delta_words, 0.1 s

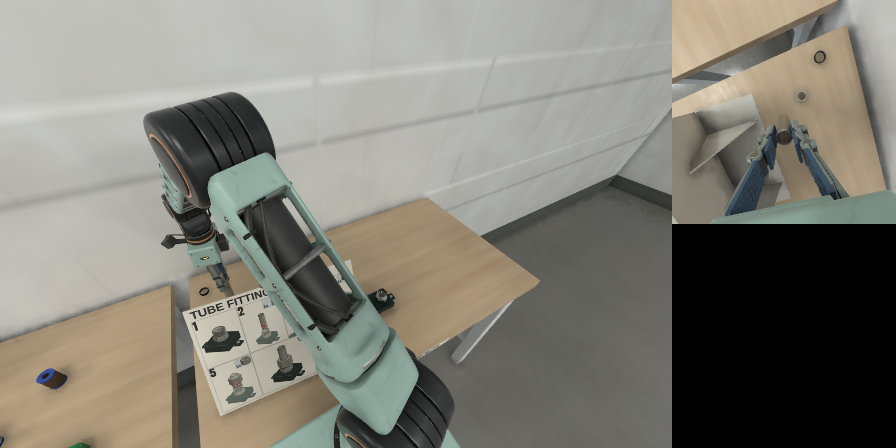R -326 598 434, -1 100 0, -34 -1 94, 24. Base. Camera 789, 0 66 75, 100 0 0

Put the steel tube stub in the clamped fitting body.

R right 39 up 2 away 26 tipright 1 close 7 B500500500
